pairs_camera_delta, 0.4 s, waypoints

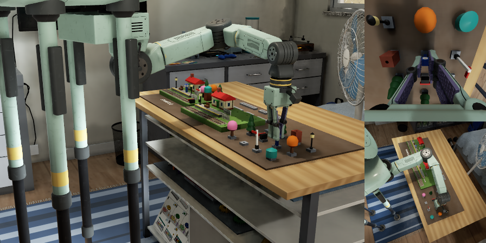R 294 35 1345, 0 96 29, -90 13 -42, 13. Base. Camera 478, 0 -96 -29

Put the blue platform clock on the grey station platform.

position x=-2 y=-65 z=-14 rotation rx=+0.1 ry=+0.0 rz=+0.0 grip=-6 | base forward=+0 left=+0 turn_left=+0.0
